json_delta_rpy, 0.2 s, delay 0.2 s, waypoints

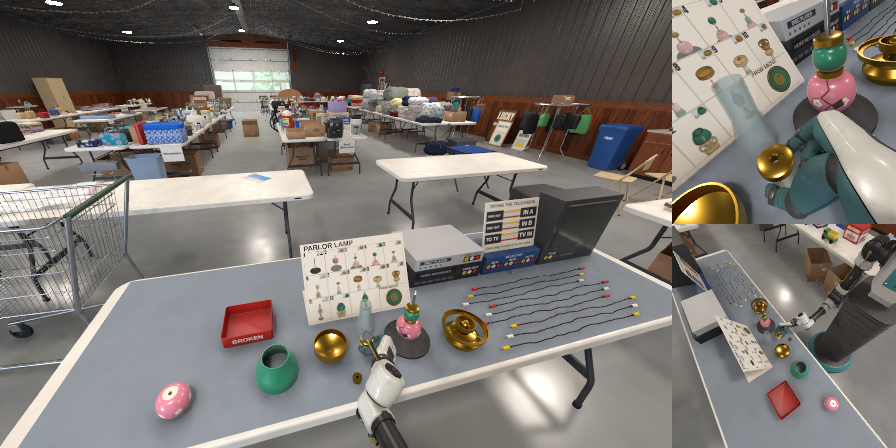R 540 -351 800, 74 20 -64, 26 -97 0, 19, tips 15 22 124, 15 67 125, 7 45 63, -10 42 56, -22 42 51. Base. Camera 80 -40 1530, 81 -35 -47, -40 -92 0

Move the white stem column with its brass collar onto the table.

{"arm": {"position": {"x": -1.2, "y": 1.6, "z": -31.0}, "rotation": {"roll": 0.2, "pitch": -0.1, "yaw": 0.1}, "grip": 0.04, "thumb": {"thumb_x": 1.2, "thumb_y": 15.9, "thumb_z": -4.0}, "index": {"index_x": 2.7, "index_y": -17.3, "index_z": -5.1}, "middle": {"middle_x": 0.0, "middle_y": 0.0, "middle_z": -0.1}, "ring": {"ring_x": 0.3, "ring_y": -0.1, "ring_z": 0.1}, "little": {"little_x": 0.6, "little_y": -0.9, "little_z": 0.6}}, "base": {"forward": 0.5, "left": -0.1, "turn_left": 0.1}}
